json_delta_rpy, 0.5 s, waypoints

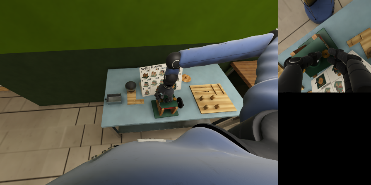R 475 -280 182, 0 0 -100, 70 72 0, 17, tips 0 -20 176, 15 19 178, -15 20 178. Base. Camera 125 -22 895, 53 -11 -84, -20 -98 0

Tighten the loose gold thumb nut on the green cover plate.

{"arm": {"position": {"x": 2.4, "y": -1.1, "z": -0.8}, "rotation": {"roll": 0.2, "pitch": 0.0, "yaw": 54.5}, "thumb": {"thumb_x": 0.0, "thumb_y": -0.4, "thumb_z": 0.0}, "index": {"index_x": 0.0, "index_y": 0.4, "index_z": 0.0}, "middle": {"middle_x": 0.0, "middle_y": -0.1, "middle_z": 0.0}}, "base": {"forward": 0.1, "left": 0.0, "turn_left": 0.0}}
